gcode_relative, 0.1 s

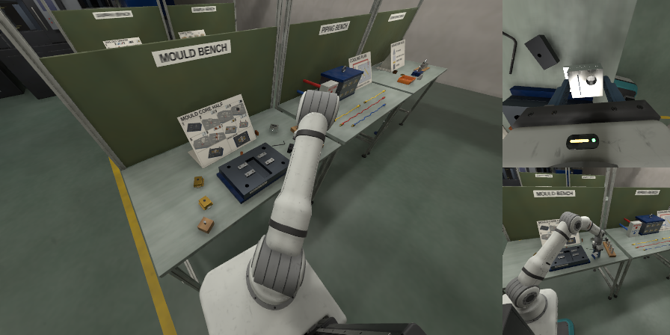R 491 -482 76, 0 1 -100, -94 -34 0, 62. Base. Head -29 47. Camera -6 110 714, 60 -33 -73, -48 -88 0

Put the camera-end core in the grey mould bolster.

G91 G1 X1.7 Y6.5 Z9.3 A0.2 B-0.1 C4.2 S51.9
